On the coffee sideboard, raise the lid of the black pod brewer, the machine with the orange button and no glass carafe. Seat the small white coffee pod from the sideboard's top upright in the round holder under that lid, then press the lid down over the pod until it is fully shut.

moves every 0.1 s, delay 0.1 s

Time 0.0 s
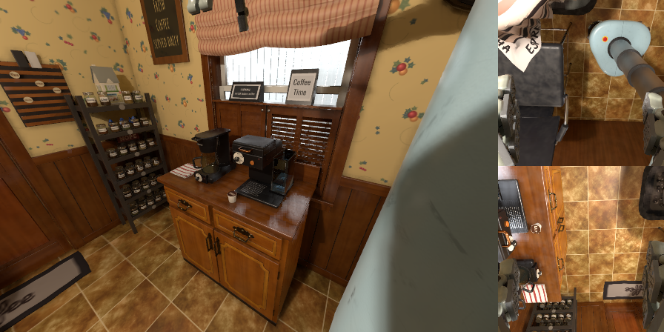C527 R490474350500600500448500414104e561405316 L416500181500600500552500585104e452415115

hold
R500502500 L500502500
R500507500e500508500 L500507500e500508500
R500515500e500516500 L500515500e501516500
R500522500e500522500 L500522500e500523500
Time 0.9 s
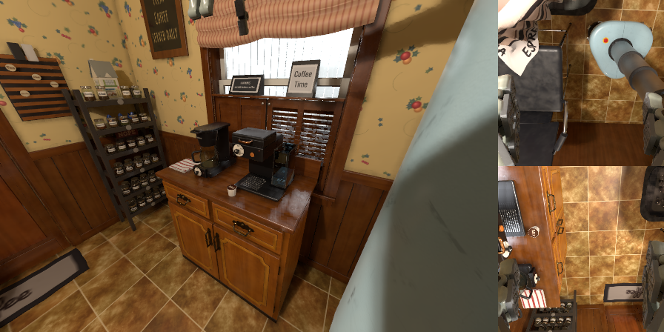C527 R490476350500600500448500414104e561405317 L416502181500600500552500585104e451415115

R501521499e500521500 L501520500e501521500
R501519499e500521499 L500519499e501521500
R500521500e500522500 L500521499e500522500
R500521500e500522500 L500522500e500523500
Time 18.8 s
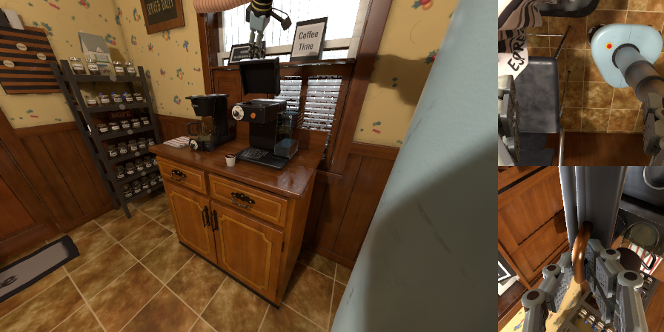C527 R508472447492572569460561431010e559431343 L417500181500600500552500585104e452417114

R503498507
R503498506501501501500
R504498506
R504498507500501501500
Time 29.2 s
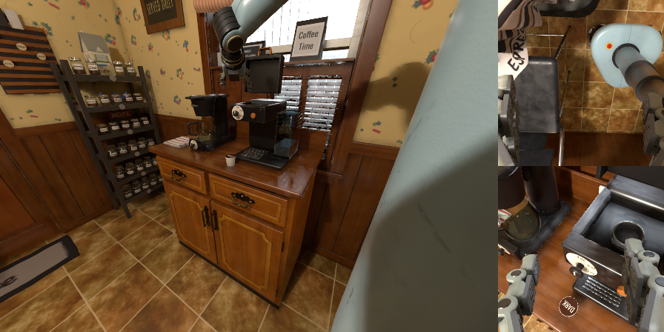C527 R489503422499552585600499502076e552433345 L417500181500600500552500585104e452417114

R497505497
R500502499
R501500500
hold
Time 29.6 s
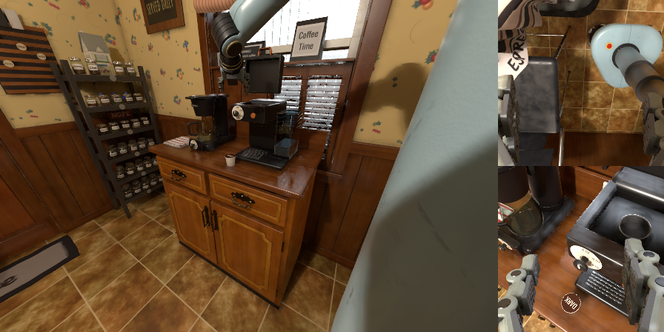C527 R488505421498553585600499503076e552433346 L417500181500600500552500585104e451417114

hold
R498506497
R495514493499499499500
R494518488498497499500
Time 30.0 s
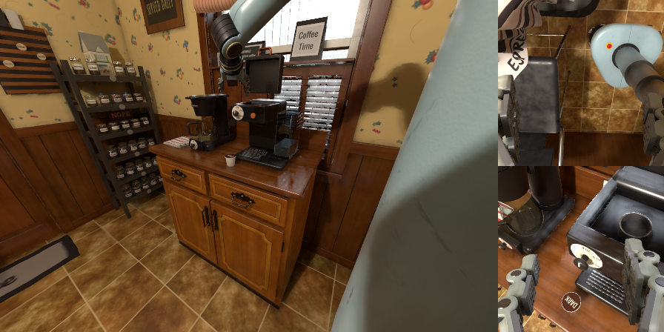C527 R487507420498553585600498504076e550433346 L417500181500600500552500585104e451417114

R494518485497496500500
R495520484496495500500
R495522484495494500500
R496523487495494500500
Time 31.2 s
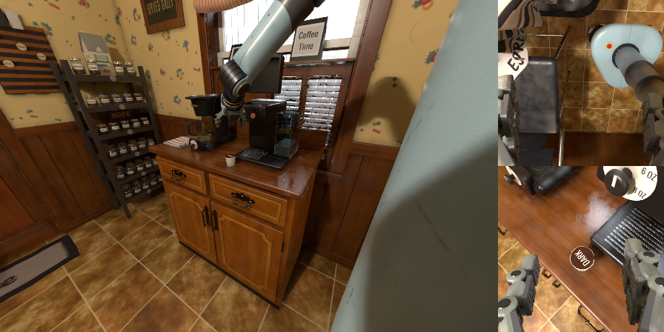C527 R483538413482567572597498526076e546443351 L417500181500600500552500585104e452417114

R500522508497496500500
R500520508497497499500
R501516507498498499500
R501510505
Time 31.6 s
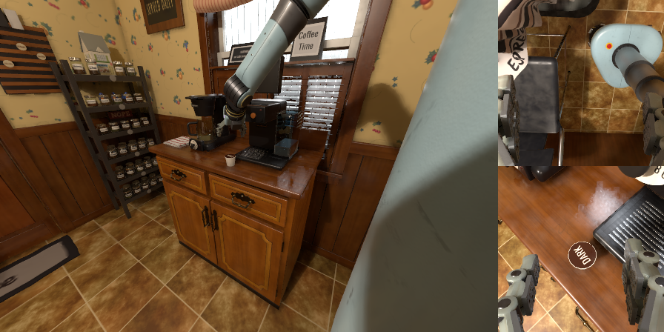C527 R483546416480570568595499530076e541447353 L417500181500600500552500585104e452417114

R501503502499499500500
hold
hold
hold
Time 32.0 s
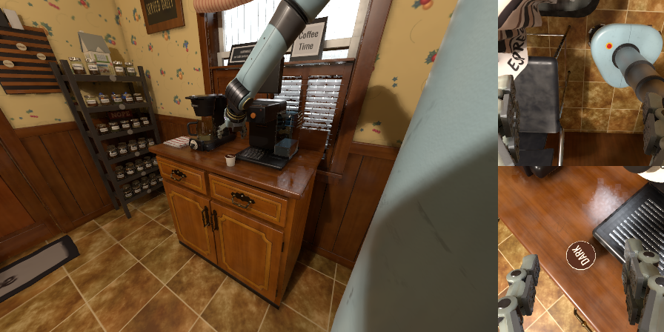C527 R483547417479571568595499531076e541447353 L417500181500600500552500585104e451417114

R499505500e499505500 L500505500e500505500
R499513500e499513501 L500513500e499514500
R500522500e499521501 L500522500e497523498
R500526500e497524502 L500526500e494528497
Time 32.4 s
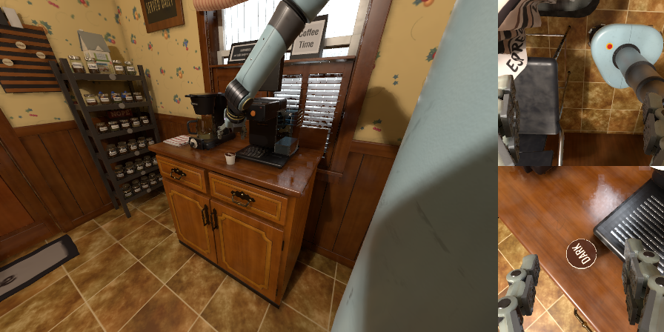C527 R483548417479571567595499531076e541447353 L417500181500600500552500585104e451417113

R500526500e497524502 L500526500e494528497
R500523500e499523502 L500523499e496526497
R500520500e502522501 L500520499e499524498
R500516500e506521501 L501516500e502522499
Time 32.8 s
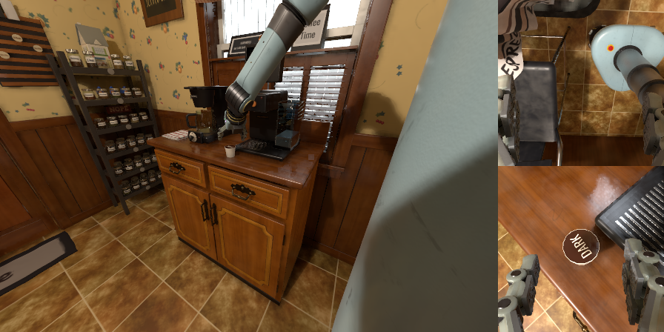C527 R483549417479571568595499531076e541448354 L417502180500600500552500585104e449420112

Re509516500 L501509500e505515500
R501502500
hold
hold
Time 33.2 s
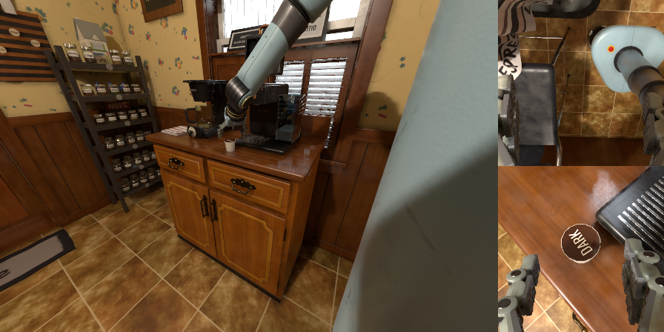C527 R483546417479571568595499531076e543447354 L417499180500600500552500585104e451418112

hold
R499503502500500500497
R498506504500500500494
R497508506500499500500
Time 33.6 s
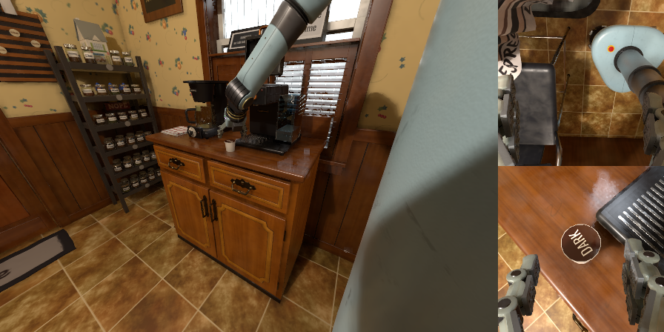C527 R483547417479571568595499531074e542447354 L417499180500600500552500585104e451418112

R497508507500499501494
R498509507
R498509508
R497510508500499500500
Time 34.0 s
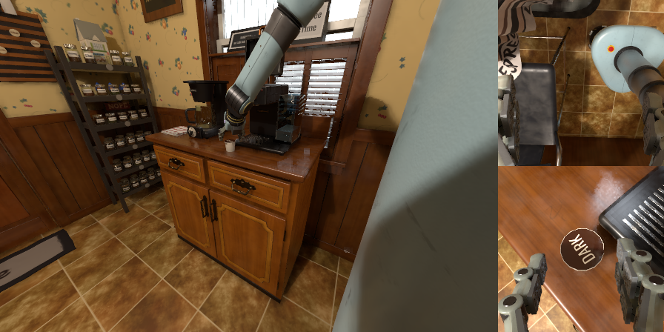C527 R482551420478571567595500532065e538449354 L417499180500600500552500585104e451418112

R497510509
R497510509
R498509508
R498507506
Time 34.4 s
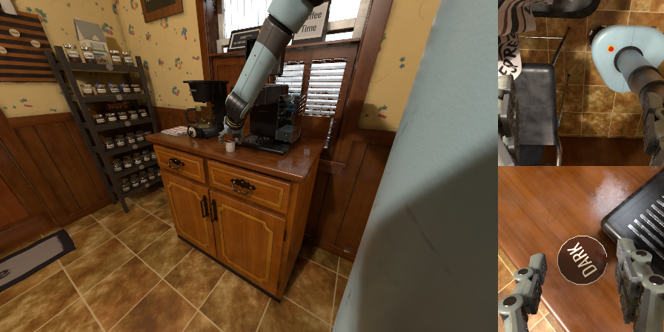C527 R480556424477571567595500532065e530452355 L417499180500600500552500585104e451418112

R498505505
R499503503
hold
hold
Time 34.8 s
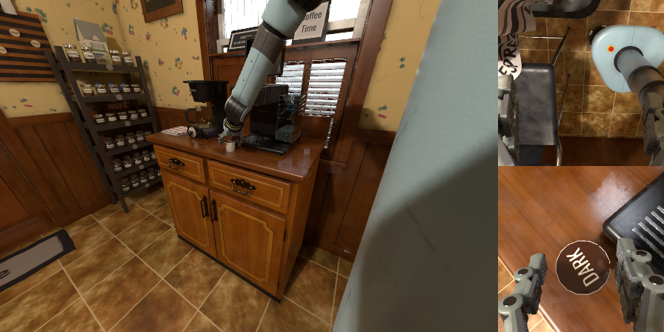C527 R480557426477571567595500532065e528454355 L417499180500600500552500585104e451418112

R500499499500500500491
hold
hold
hold
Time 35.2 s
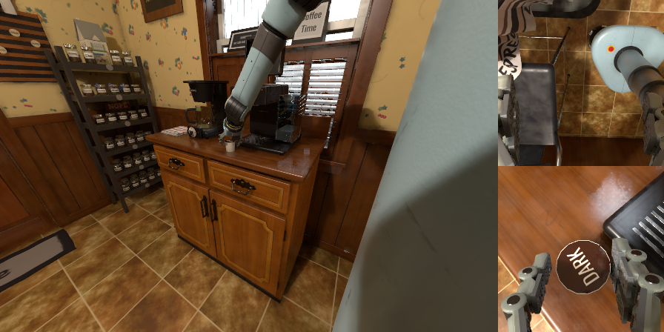C527 R480557426477571567595500532056e528454355 L417499180500600500552500585104e451418112

R500500500500500500489
hold
hold
R501499500500500500497
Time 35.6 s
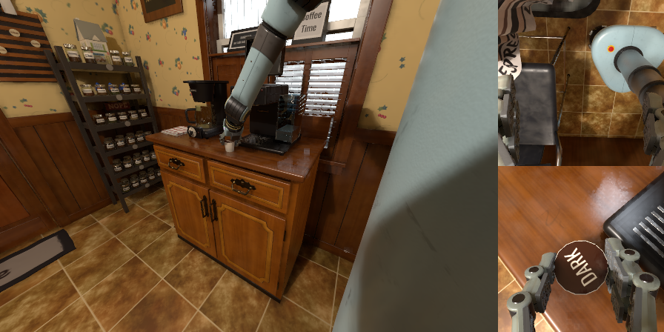C527 R480557426477571567595500532046e528454355 L417499180500600500552500585104e451418112

hold
hold
R500500500500500500496
R500500500500500500509
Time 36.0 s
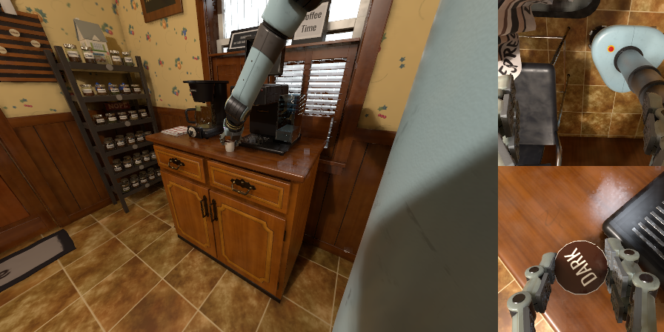C527 R480557426477571567595500532045e528454355 L417499180500600500552500585104e451418112

hold
hold
hold
hold
R500499500500500500504
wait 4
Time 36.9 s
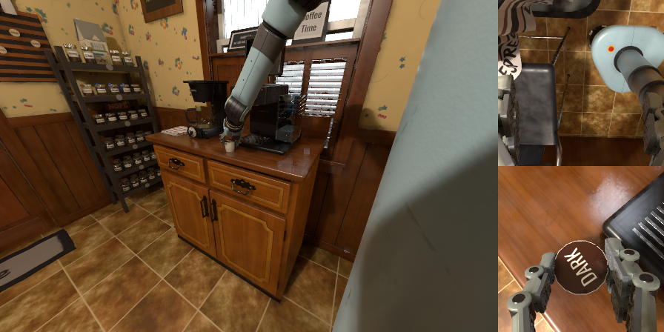C527 R480557426477571567595500532045e528454355 L417499180500600500552500585104e451418112

hold
R501497498
R501492495
R502488493
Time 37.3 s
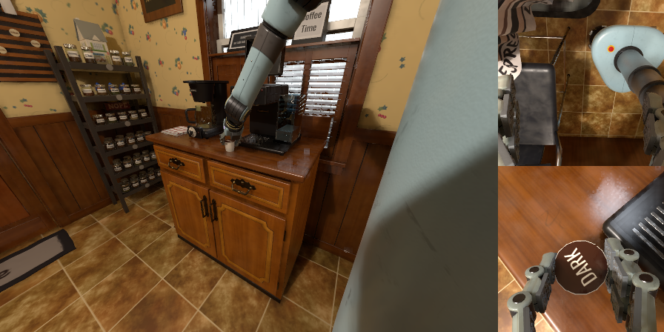C527 R480557425477571567595500532044e530452355 L417499180500600500552500585104e451418112

R502486491
R502485491500501500500
R502484491
R502483490500502500500
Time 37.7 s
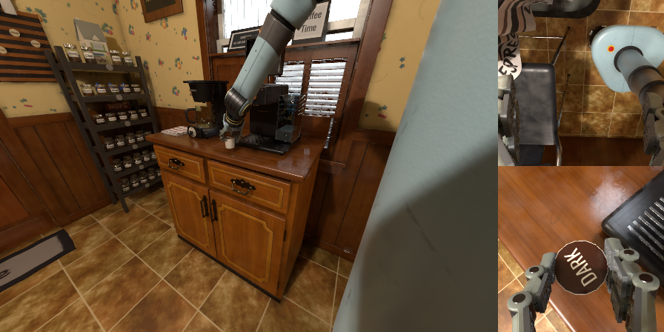C527 R480552422477571567595500532044e534450354 L417499180500600500552500585104e451419112

R502481489
R502479488500502500500
R503479488
R503478489500502500500
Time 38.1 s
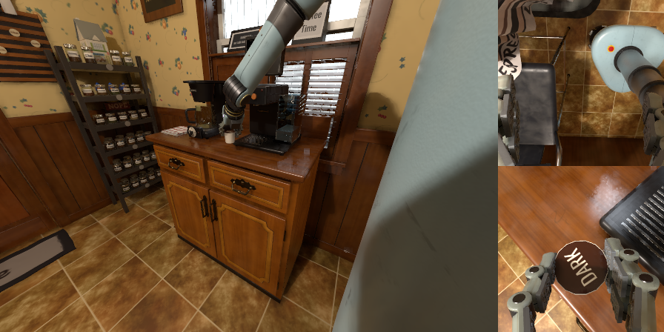C527 R481543417479571568596500530044e544445353 L417499180500600500552500585104e451418112

R503476491500502500500
R503475493500503500500
R503474496500504500500
R503474497500504500500
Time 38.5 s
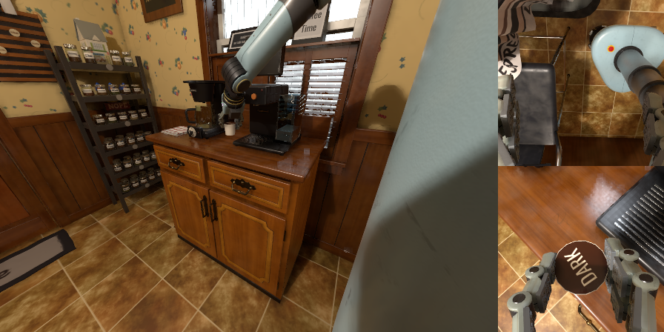C527 R482534414481571568596500527044e550443352 L417499180500600500552500585104e451418112

R503473497500504500500
R503472496500504500500
R503470497500505500500
R502469498500505500500
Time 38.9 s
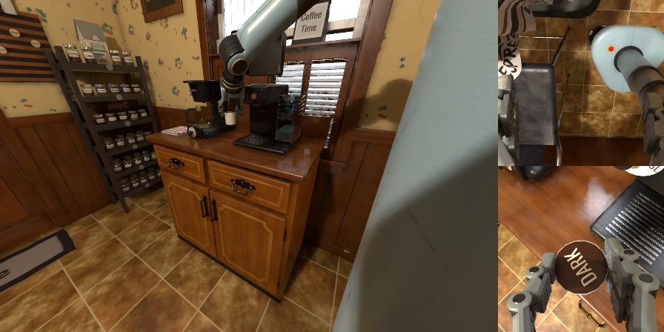C527 R484522412485571569598500521044e556438349 L417499180500600500552500585104e451418112

R502469498500504500500
R502469498500504500500
R502470498500505500500
R503469499500505500500
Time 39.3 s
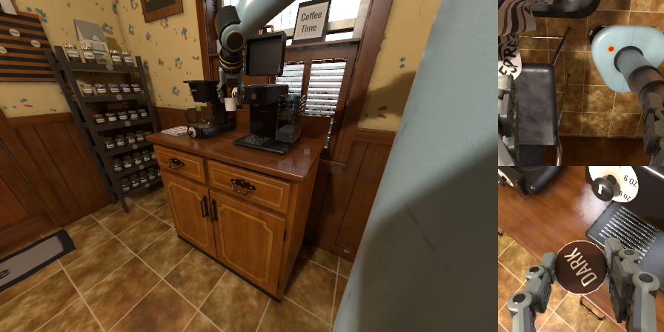C527 R485509411490571570599500514044e557432345 L417499180500600500552500585104e451418112

R504468501500505500500
R507466504500505500500
R509465508501506500500
R510467510500506500500
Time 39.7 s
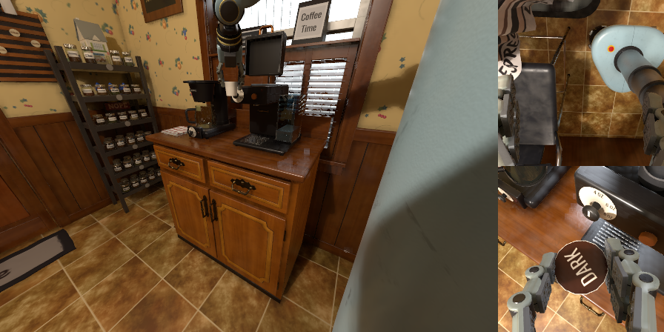C527 R487496412495571570600500507044e558427341 L417499180500600500552500585104e451418112

R511471512500505500500
R511478514500505499500
R511485515501505499500
R511491517501504500500
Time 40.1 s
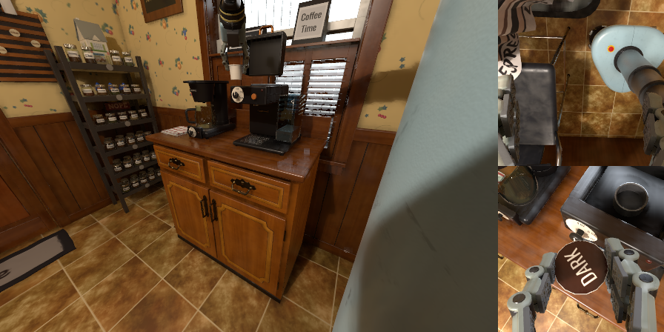C527 R491485417500571570600500500044e558424339 L417499180500600500552500585104e451419112

R513494518500504500500
R515497521500504500500
R516498523500504500500
R515499523501503500500
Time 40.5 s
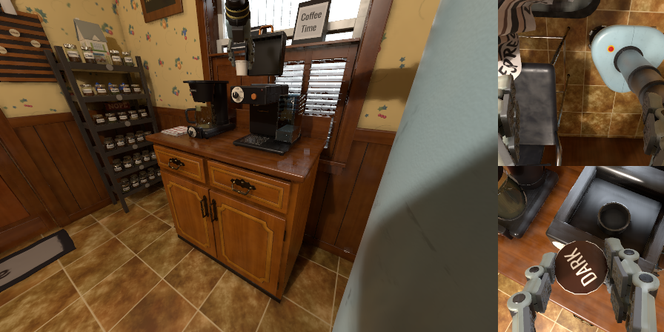C527 R496483425504571570600500494044e558427341 L417499180500600500552500585104e451419112

R514498522501503500500
R514498521501503500500
R513499520
R511501518500501500500
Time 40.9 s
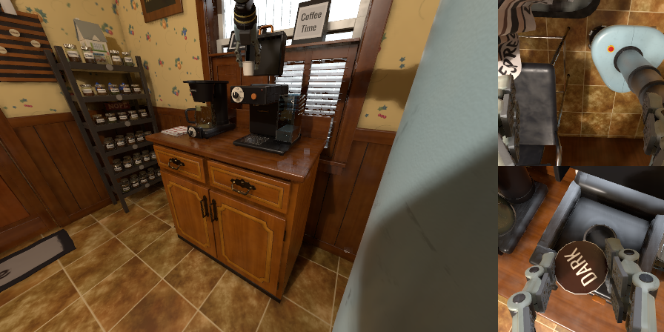C527 R502483434507571570600500490044e558430343 L417499180500600500552500585104e451419112

R511504516
R510507515
R508508514
R507508512
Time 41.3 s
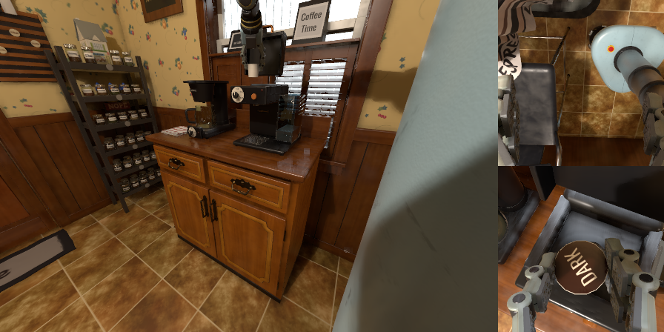C527 R507485441507571570599500490044e557433345 L417499180500600500552500585104e451419112

R506508510
R505506507
R503503503
hold
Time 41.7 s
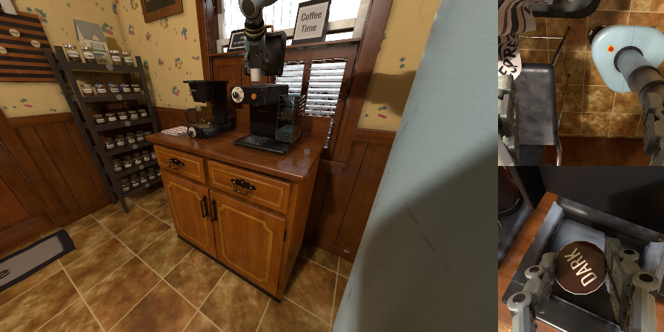C527 R509488445507571570599500490044e557435346 L417499180500600500552500585104e451419112

L500500499
hold
hold
R500500500
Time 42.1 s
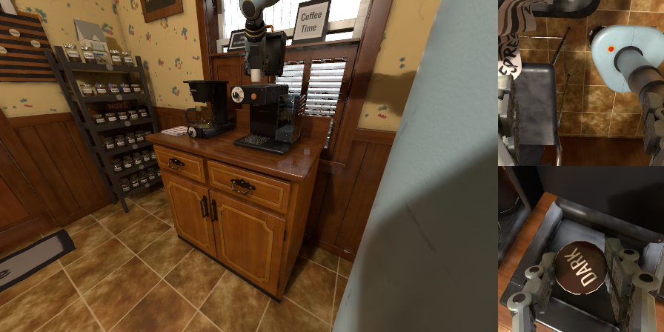C527 R509488445507571570599500489044e557435346 L417499180500600500552500585104e451419112

R501502501
R501504501
R501505501
R501505500
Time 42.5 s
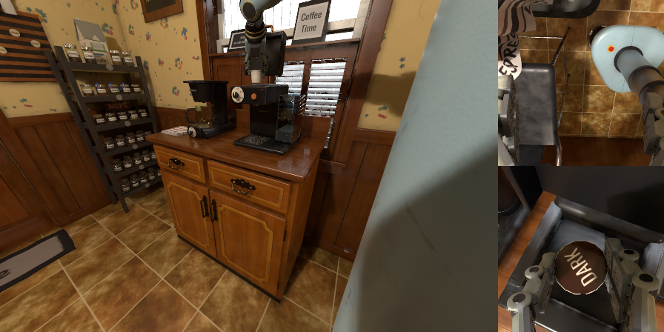C527 R509489445507571570599500489044e557435346 L417499180500600500552500585104e451419112

R500505500
R500505499
R500506499
R500506500
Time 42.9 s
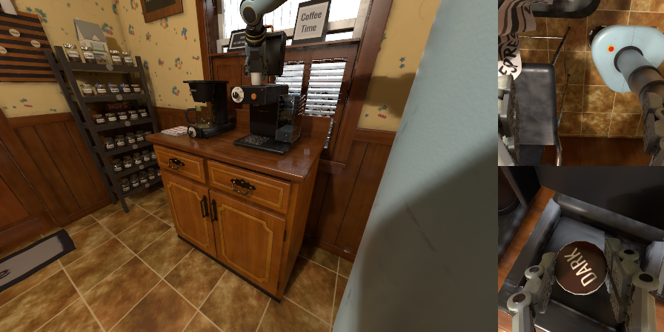C527 R509492445507571570599500489044e557436347 L417499180500600500552500585104e451419112

R500505500
R500504500
R500504499
R500505500
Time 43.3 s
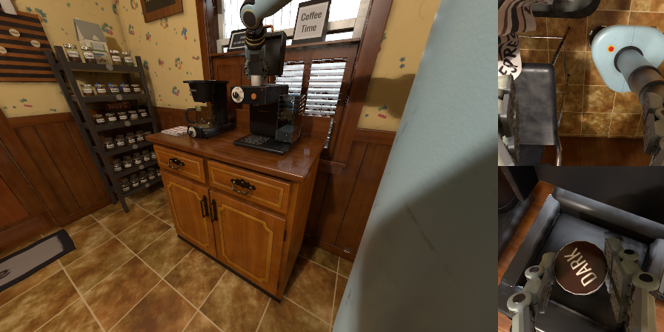C527 R509494445507571570599500489044e557437348 L417499180500600500552500585104e451419112

R500505500
R500504500
R500503500
R500503500
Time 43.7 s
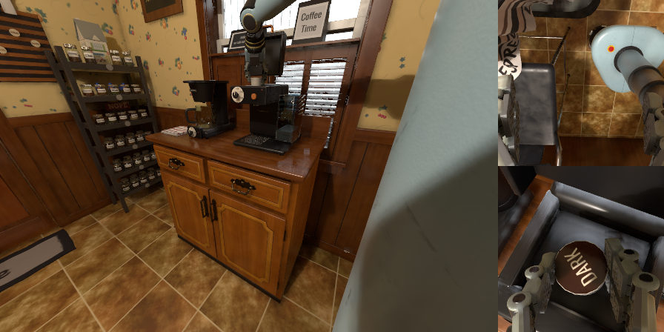C527 R509496446507571570599500489044e557437348 L417499180500600500552500585104e451419112

R501503500
R501503499
R501502499
R500502500
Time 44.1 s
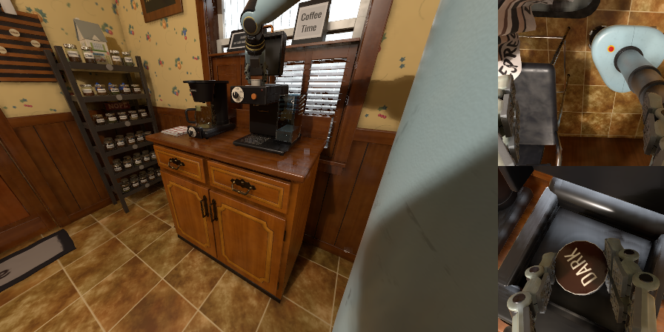C527 R509497445507571570599500489044e557438348 L417499180500600500552500585104e451419112

hold
R500502500
R500503501
R500500500
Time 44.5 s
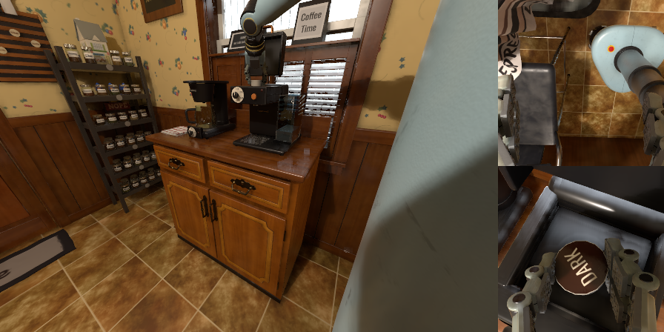C527 R509497446507570571599500489044e557438348 L417500180500600500552500585104e451419112

hold
hold
hold
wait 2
R500500501500500500515
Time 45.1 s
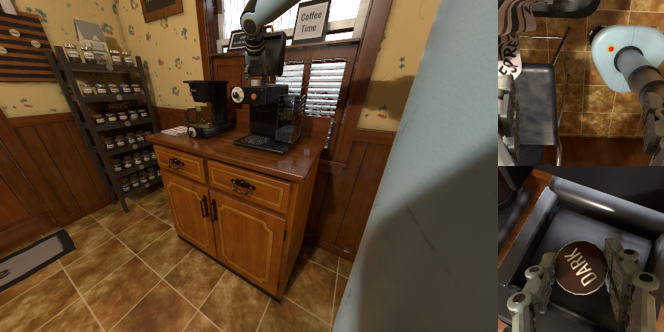C527 R509497446507571570599500489044e557438348 L417500180500600500552500585104e451419112

hold
hold
hold
R501499499
